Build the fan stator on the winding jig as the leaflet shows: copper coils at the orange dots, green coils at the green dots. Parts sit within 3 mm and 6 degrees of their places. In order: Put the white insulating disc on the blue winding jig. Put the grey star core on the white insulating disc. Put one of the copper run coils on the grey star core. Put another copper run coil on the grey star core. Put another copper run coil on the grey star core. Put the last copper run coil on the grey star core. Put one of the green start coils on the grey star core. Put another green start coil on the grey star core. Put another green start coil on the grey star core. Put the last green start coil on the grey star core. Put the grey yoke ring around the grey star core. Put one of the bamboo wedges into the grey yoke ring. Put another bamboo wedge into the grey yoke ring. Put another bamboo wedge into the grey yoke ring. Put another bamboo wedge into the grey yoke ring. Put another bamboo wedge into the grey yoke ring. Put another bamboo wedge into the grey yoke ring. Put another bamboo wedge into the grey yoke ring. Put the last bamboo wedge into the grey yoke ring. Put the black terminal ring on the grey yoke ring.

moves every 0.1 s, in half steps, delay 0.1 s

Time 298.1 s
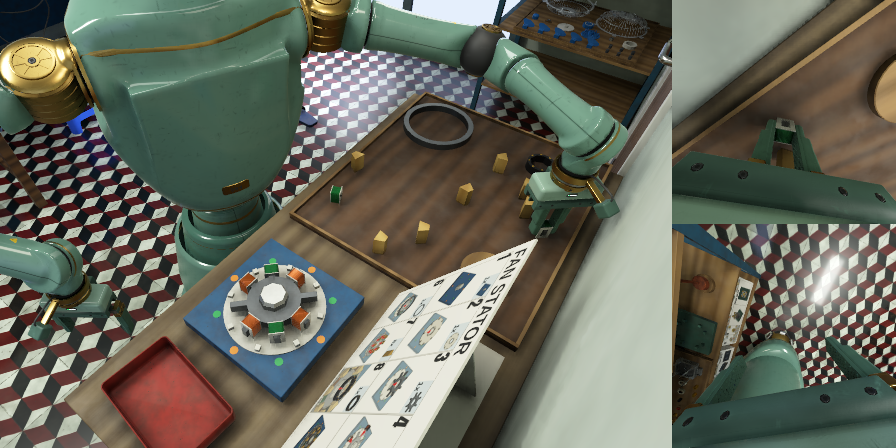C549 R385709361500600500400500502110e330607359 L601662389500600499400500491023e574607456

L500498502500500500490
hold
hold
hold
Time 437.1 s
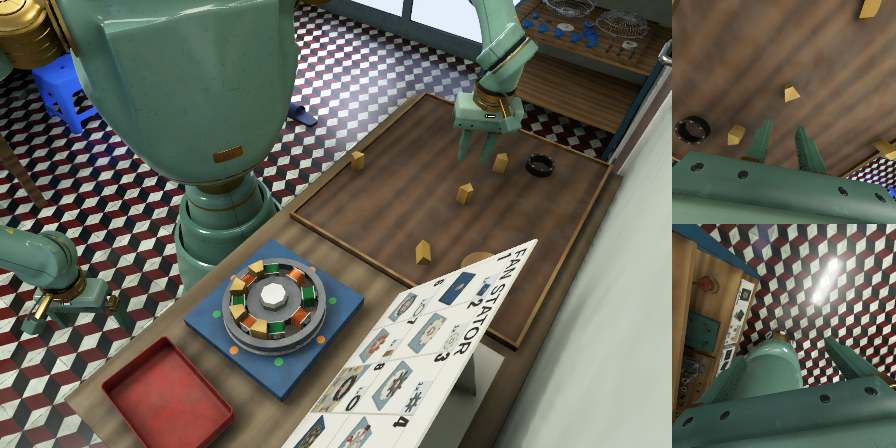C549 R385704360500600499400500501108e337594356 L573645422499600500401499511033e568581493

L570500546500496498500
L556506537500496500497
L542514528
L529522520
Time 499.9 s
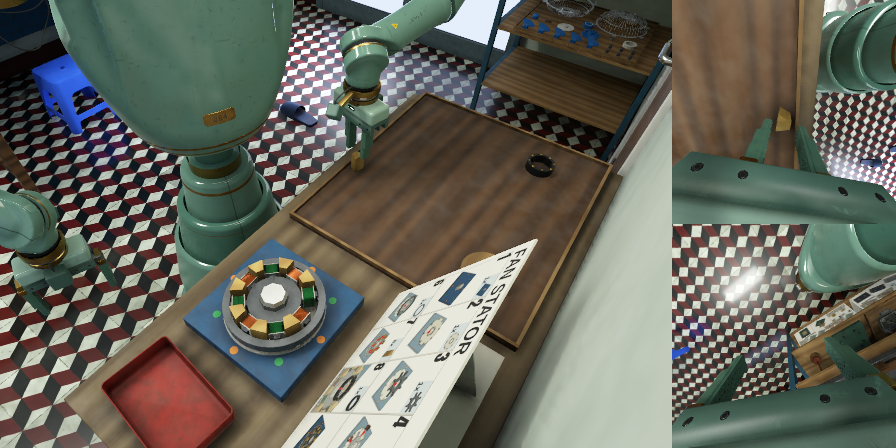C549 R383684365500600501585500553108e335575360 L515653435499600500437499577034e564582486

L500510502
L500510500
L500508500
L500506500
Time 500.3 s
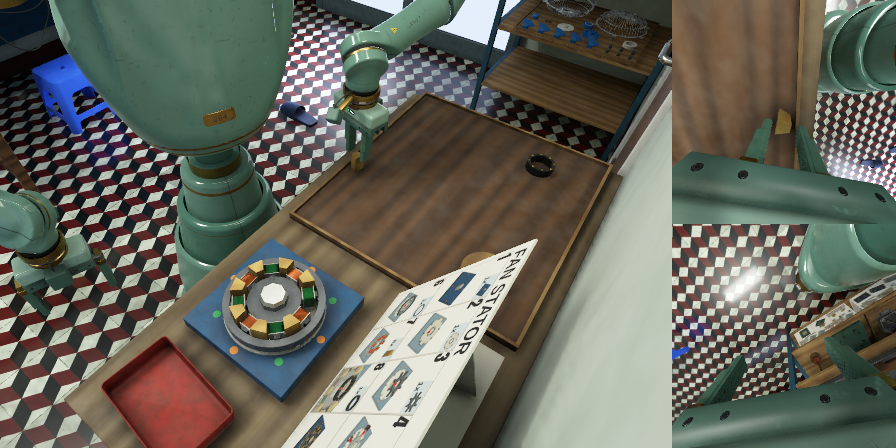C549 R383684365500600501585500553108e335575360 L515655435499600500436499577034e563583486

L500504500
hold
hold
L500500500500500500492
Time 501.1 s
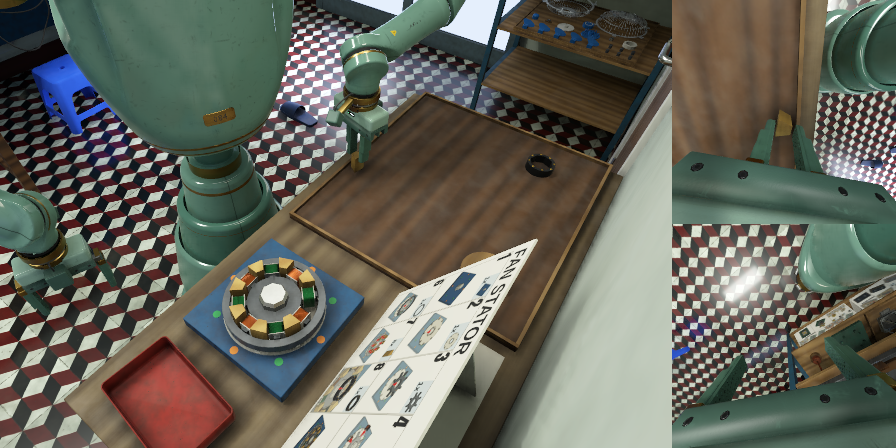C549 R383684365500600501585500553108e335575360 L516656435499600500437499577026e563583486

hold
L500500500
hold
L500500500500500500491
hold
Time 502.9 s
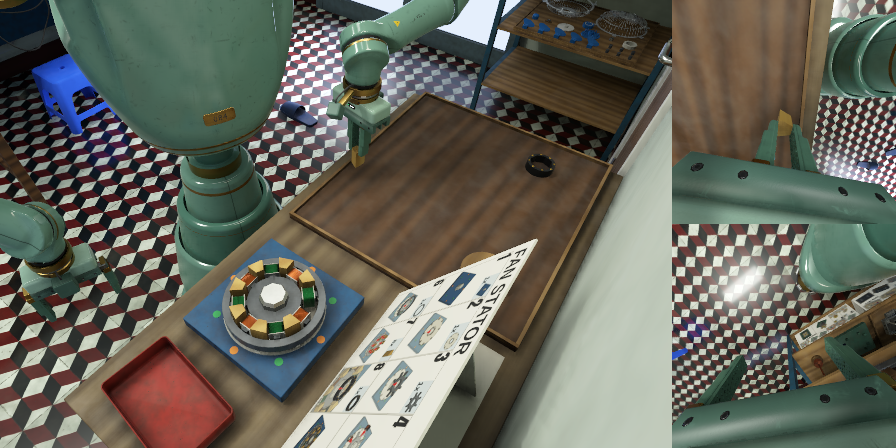C549 R383693366500600501585500553108e340582359 L515647427500600500432500573018e564583476

R500540504 L485466405500482500500
R500540506e522526497 L482468401500480500500
R500542506e522526499 L478474399500480500500
R500542506e520530503 L476482394498480500500
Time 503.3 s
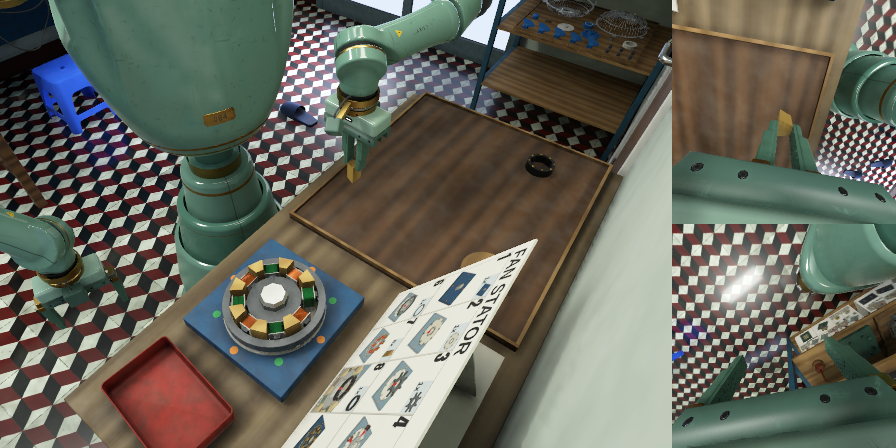C549 R383702367500600501585500553108e344587359 L511640407500600501422499563018e561584455

R498542506e518530505 L474488392498480500500
R498542504e520530505 L474490394498480500500
R500542504e520530507 L472492394498478500500
R502536504e518528507 L470498398498478500500
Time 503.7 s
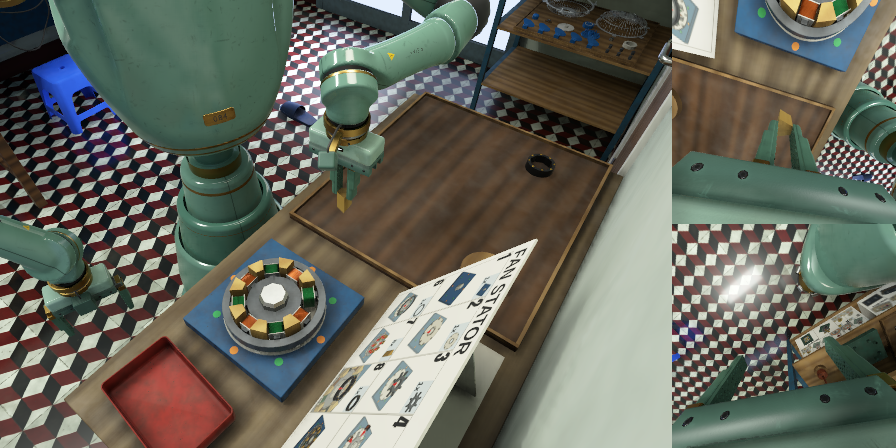C549 R383710368500600501585500553108e348592360 L507638387500600501415499552018e555583440

R500530506e514522507 L471502402498480500500
R498522504e510516505 L473500404496480500500
R498512502e506510504 L475498408496480500500
R498506502e502504502 L479500415496482500500
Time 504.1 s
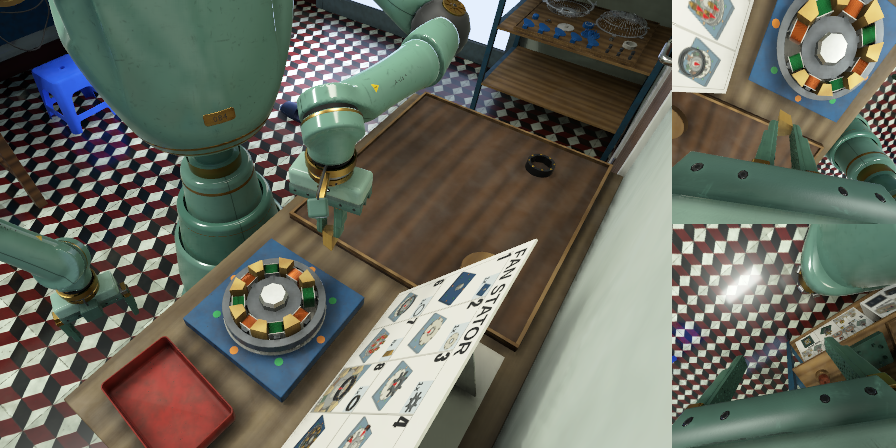C549 R383717369500600501585500553108e351597361 L500638365500600501408499538018e542583423

Re500502500 L482502423498486500500
L483504437498488498500
L483504449498488498500
L488508463496492500500
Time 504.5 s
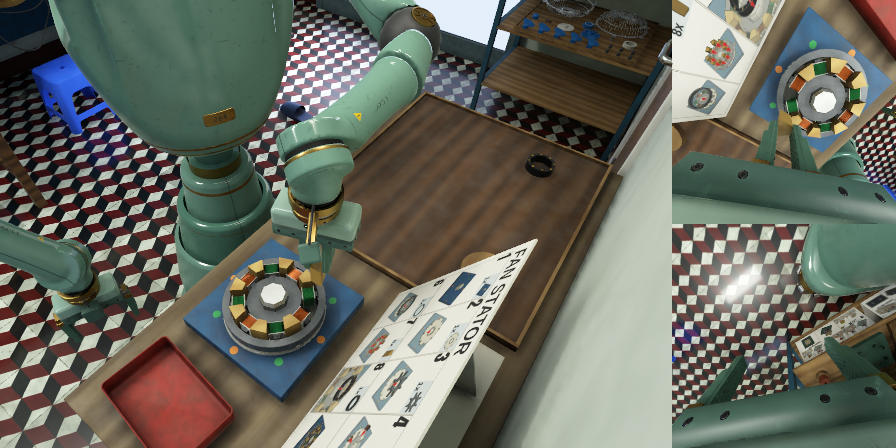C549 R383718369500600501585500553108e351598361 L496638348500600501404500527018e526581411

L493516476498496500500
L499520488498498500500
L500520496
L500512502
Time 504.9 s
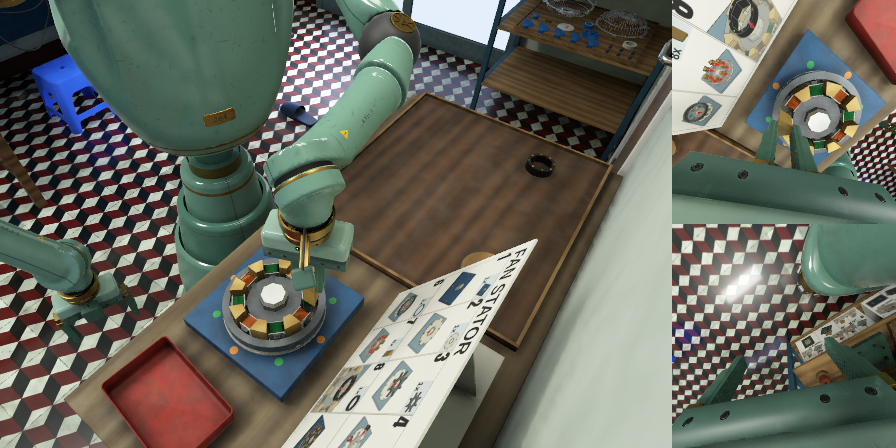C549 R383718369500600501585500553108e351598361 L494641343500600500403500523018e522582409

hold
hold
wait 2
L498500502
L498502502
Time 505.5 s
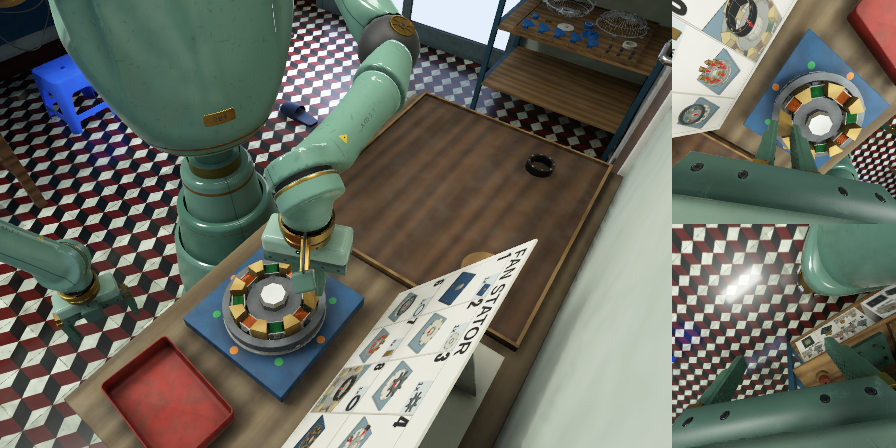C549 R383718369500600501585500553108e351598361 L494642343500600500403500523018e522583409

L496502502
L496502502
L496502500
L498504500
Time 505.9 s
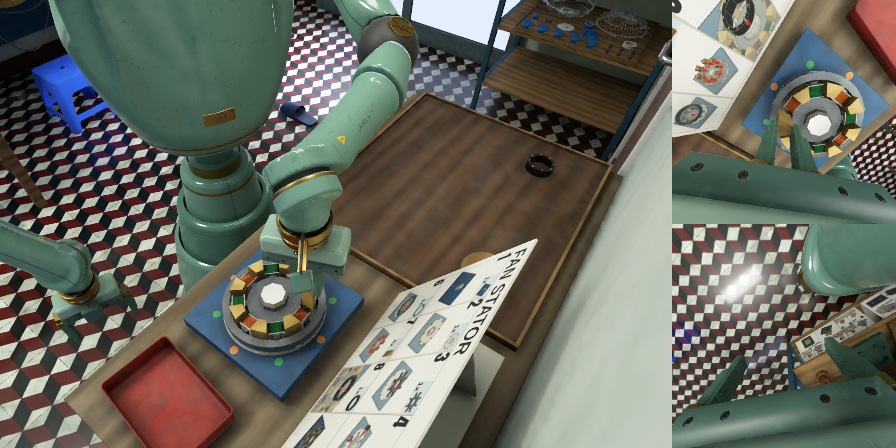C549 R383718369500600501585500553108e351598361 L493643343500600500403500523018e522583409

hold
hold
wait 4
L502502500
L502504502
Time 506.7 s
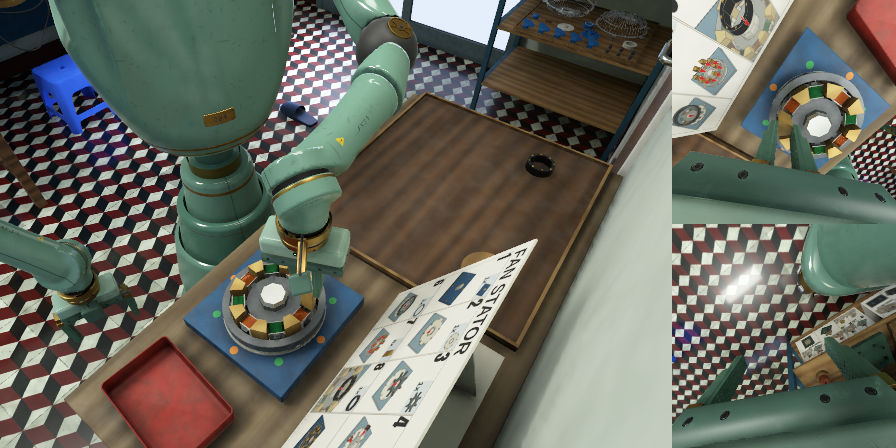C549 R383718369500600501585500553108e351598361 L493643343500600500403500523018e522583409

L502506504
L500506502
L500506502
L498506502
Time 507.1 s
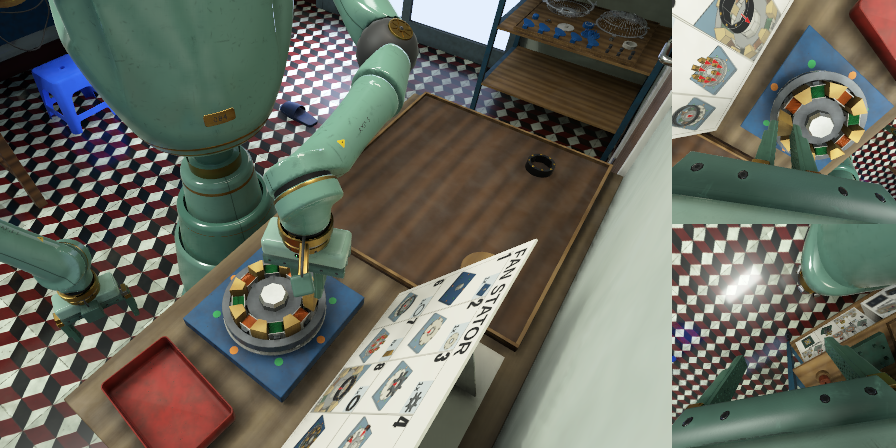C549 R383718369500600501585500553108e351598361 L493645344500600500403500523018e522584410

L498506502
L498504500
L500504500
L500506500
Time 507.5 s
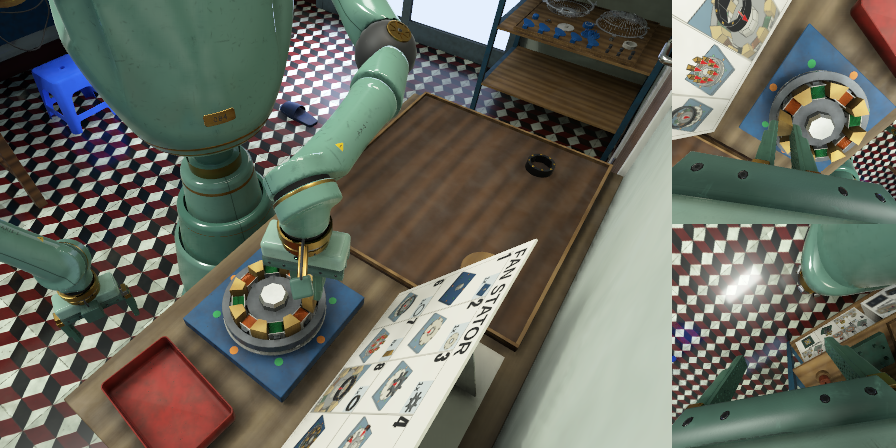C549 R383718369500600501585500553108e351598361 L493646344500600500403500523018e521585410

L500510500
L500510502
L502510502
L502510502
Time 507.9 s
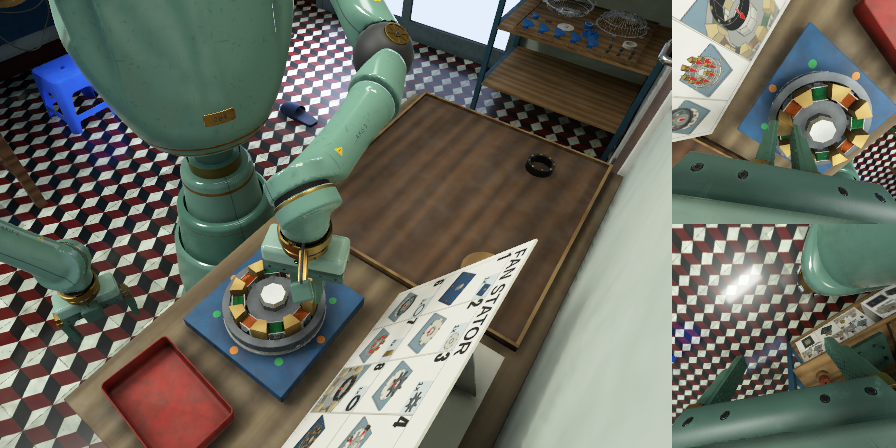C549 R383718369500600501585500553108e351598361 L493648344500600500403500523018e521585410

L500508502
L498506500
L498506500
hold
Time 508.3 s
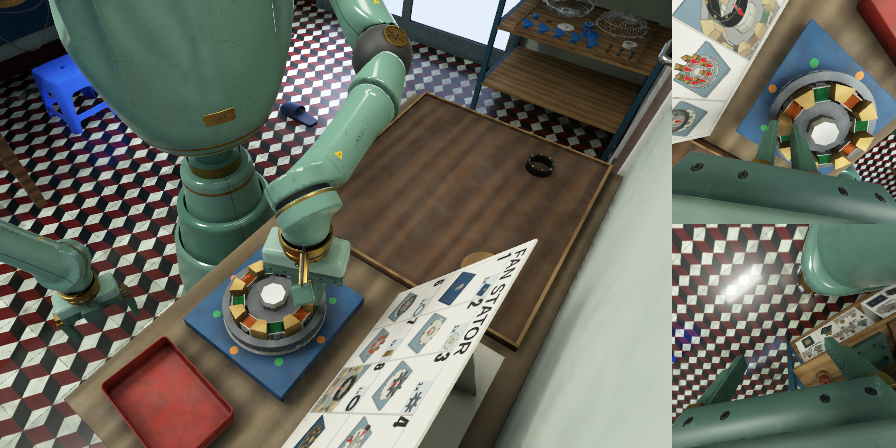C549 R383718369500600501585500553108e351598361 L493650344500600500403500523018e520586410

L500504502
L500504502
hold
hold
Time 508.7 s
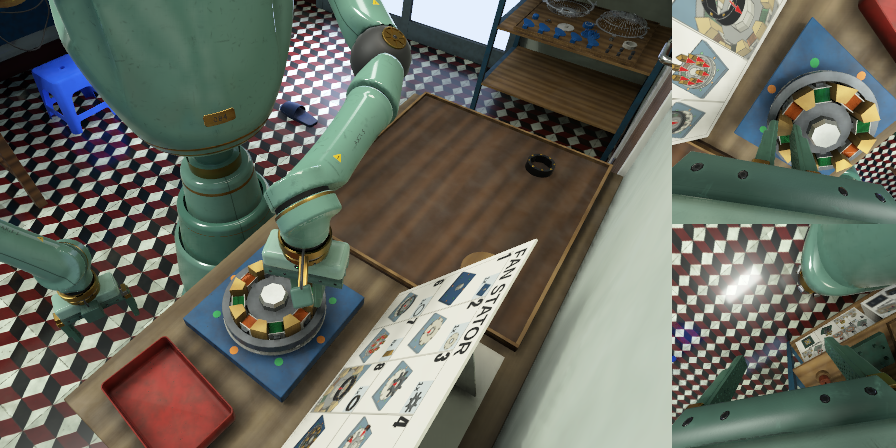C549 R383718369500600501585500553108e351598361 L493651344500600500403500523018e520587410

L500502502
hold
hold
hold
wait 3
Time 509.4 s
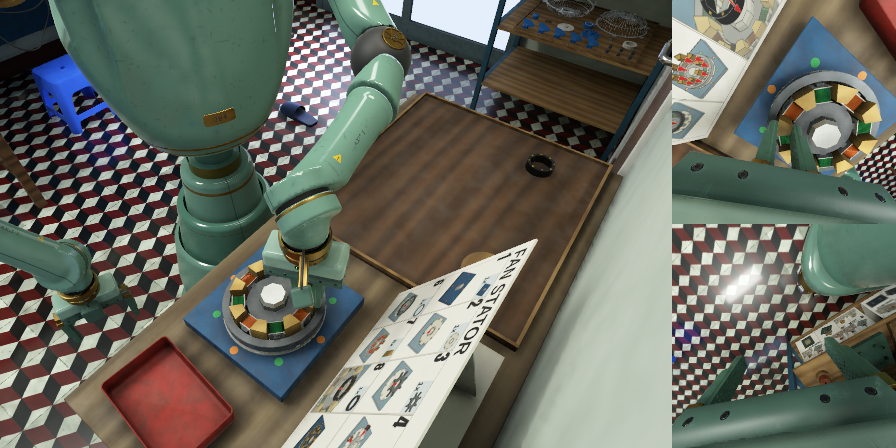C549 R383718369500600501585500553108e351598361 L493651344500600500403500523018e520587410

hold
L500500500500500500514
L500500500500500500509
hold
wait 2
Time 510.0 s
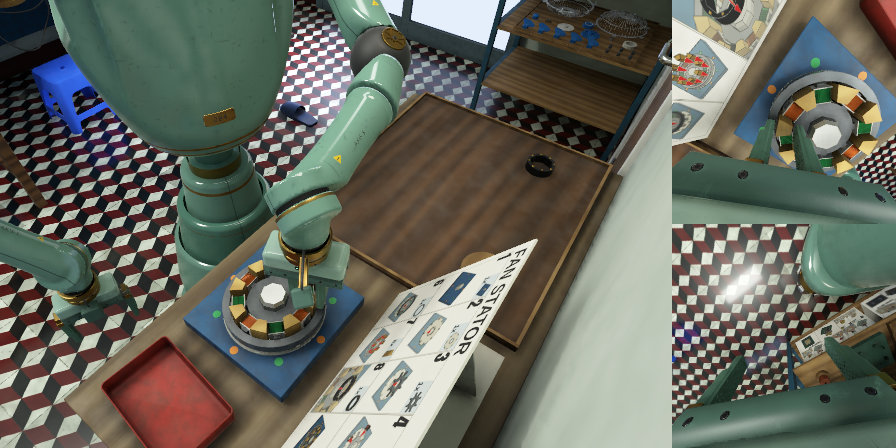C549 R383718369500600501585500553108e351598361 L493651344500600500403500523027e520587410

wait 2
L500494500
L500490500
L500486500
L500484500
L500480500
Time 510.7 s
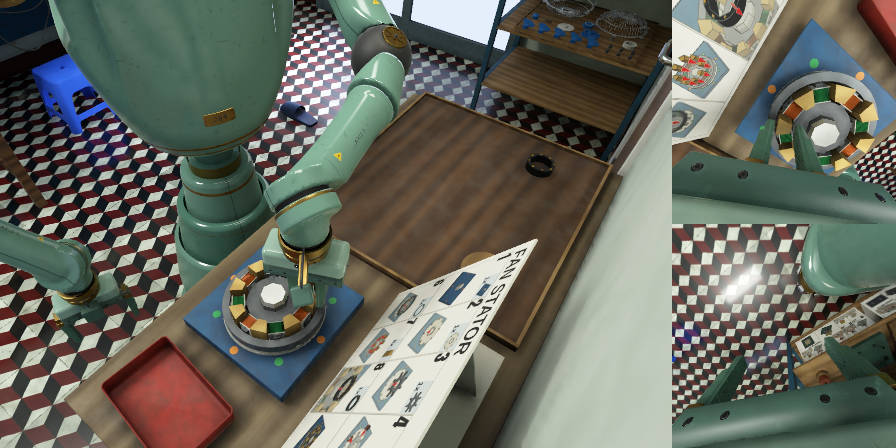C549 R383718369500600501585500553108e351598361 L493650344500600500403500523027e520586410

L500480502
L502480502
L502484502
hold
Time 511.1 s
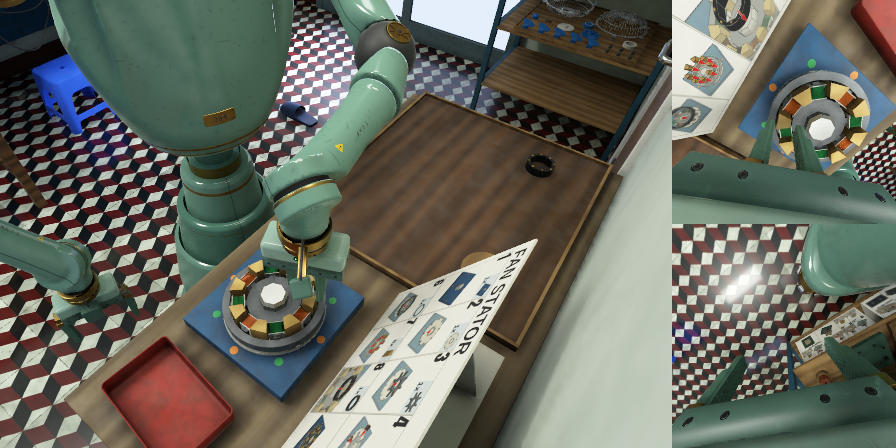C549 R383718369500600501585500553108e351598361 L493646344500600500403500523027e522585410

hold
hold
L506498508
L513498517502502500500
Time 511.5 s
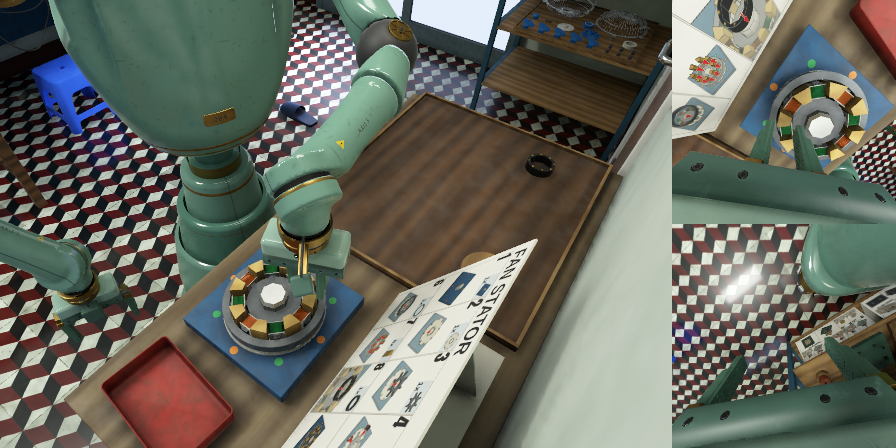C549 R383718369500600501585500553108e351598361 L494645344500600500403500523027e523584410

L525498527
L532500538500504500500
L543498552500506500500
L553496563500506500500
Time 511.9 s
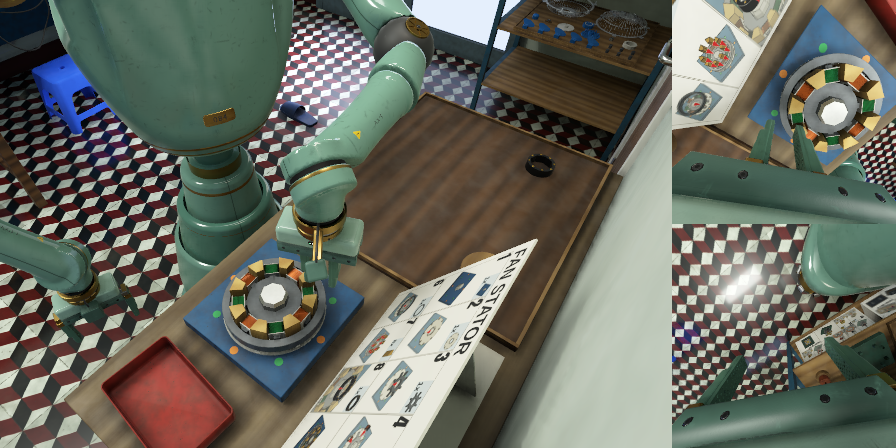C549 R383718369500600501585500553108e351598361 L499645350500600500403500526027e529585414

L562494572500506500500
L566494578502508500504
L568496580502508500500
L570498578502508500500
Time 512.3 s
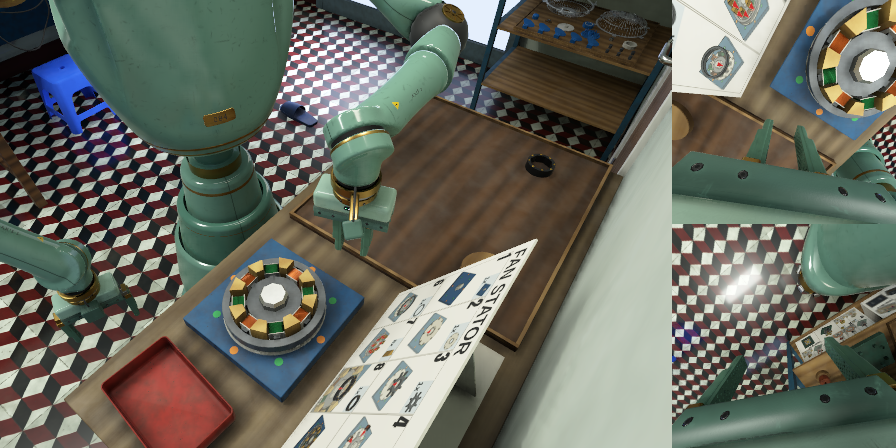C549 R383718369500600501585500553108e351598361 L514644368500600500405500531031e548586431

L572498574502508500500
L574498572502508502503
L578500570502508502500
L580500567502508500504
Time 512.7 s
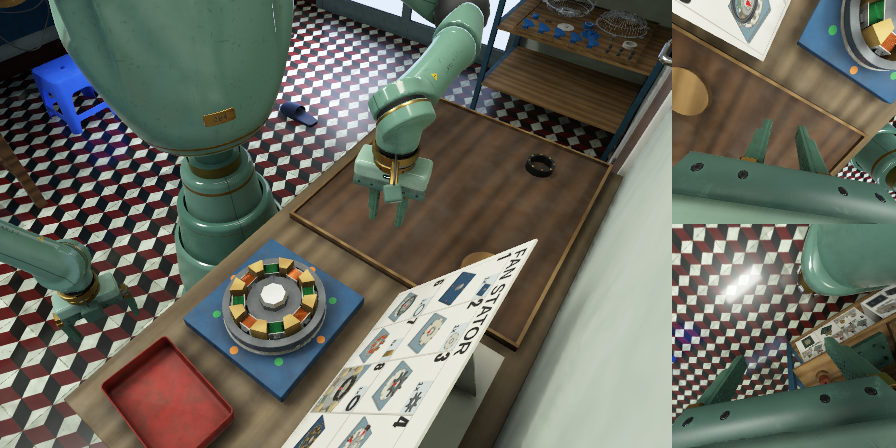C549 R383718369500600501585500553108e351598361 L529643383499600500407499537034e559584449

L583502561502508500500
L585502555500508500504
L587504553500508500500
L587502551500508498505
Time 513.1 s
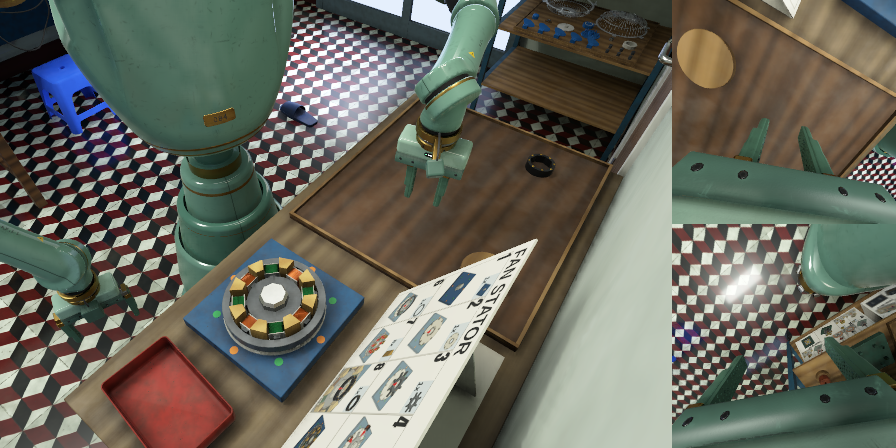C549 R383718369500600501585500553108e351598361 L547644395499600500410499543042e564581465

L587502551502508498500
L587502553500508500505
L585502555500508500500
L585500557500508500505
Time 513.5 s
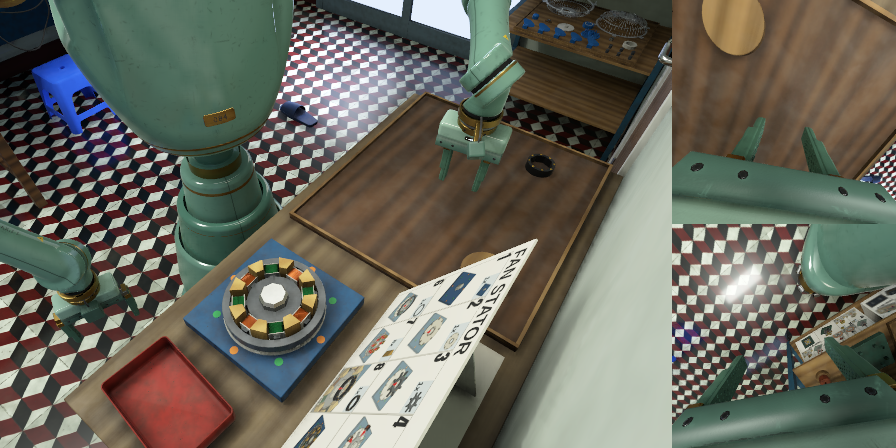C549 R383718369500600501585500553108e351598361 L565645406499600500412499548052e566577477

L585500555500506500500
L587502553500506500505
L587500551500508498500
L589498551500508498505
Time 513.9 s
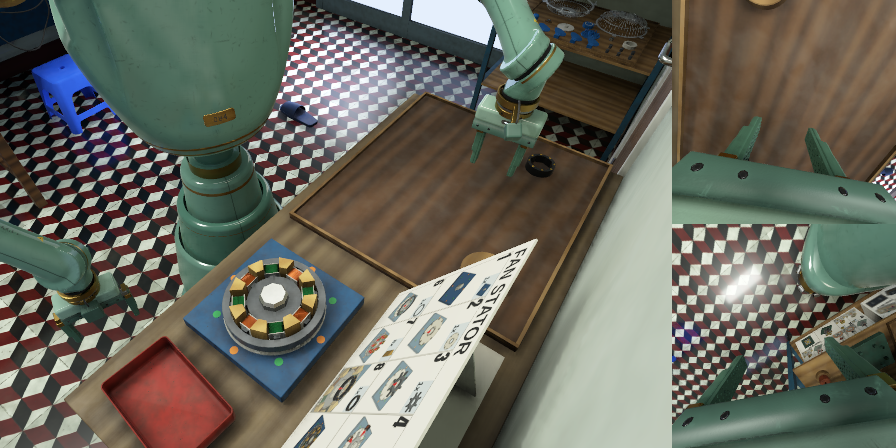C549 R383718369500600501585500553108e351598361 L584645418499600500415499553062e566574486

L587498553500508498500
L583502553500508500504
L581502549500506500500
L578504542500506498500
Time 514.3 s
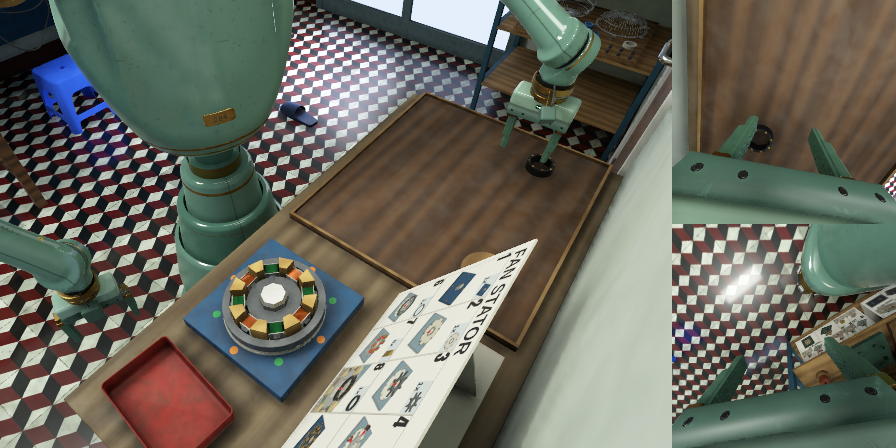C549 R383718369500600501585500553108e351598361 L602645429499600500418499557071e566572488

L568508538500506498500
L556512531500504498503
L537522520500504498500
L519532511
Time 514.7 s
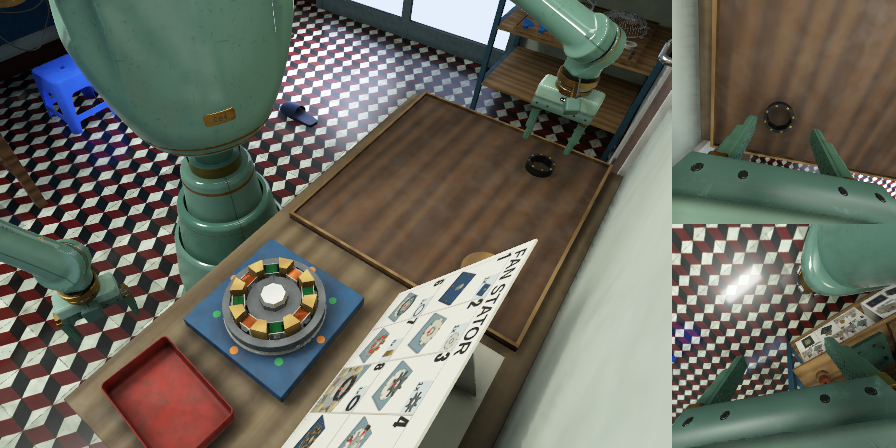C549 R383718369500600501585500553108e351598361 L614648436499600500420499560074e566574486

L508534502
L504530500
L500524498
L498516498
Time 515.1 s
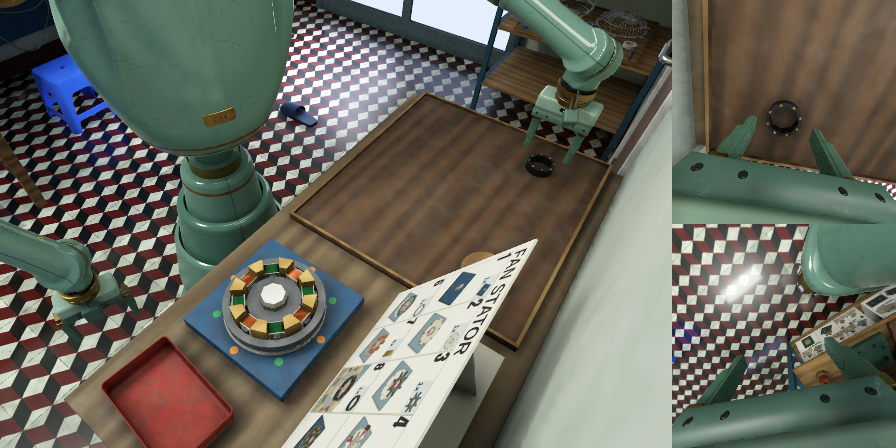C549 R383718369500600501585500553108e351598361 L615654436499600500420499561074e566577484

L498508500
hold
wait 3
L500502502
L500506502
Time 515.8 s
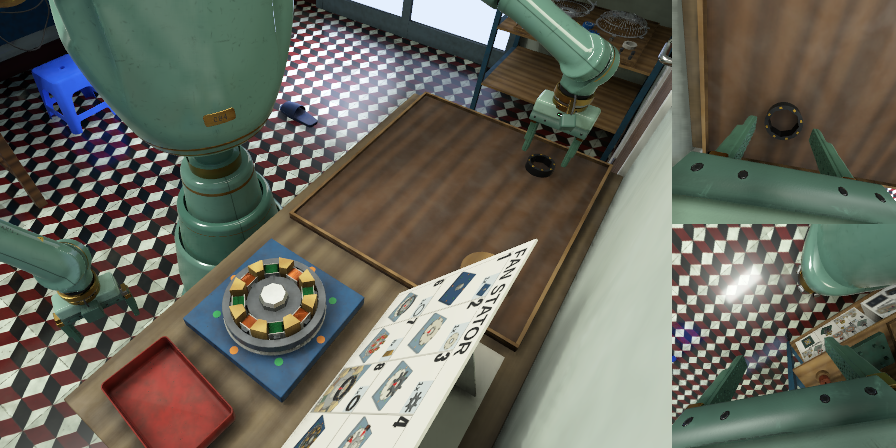C549 R383718369500600501585500553108e351598361 L615656436500600500420500561074e565578483

L502510504
L504514504
L502516504
L500516502
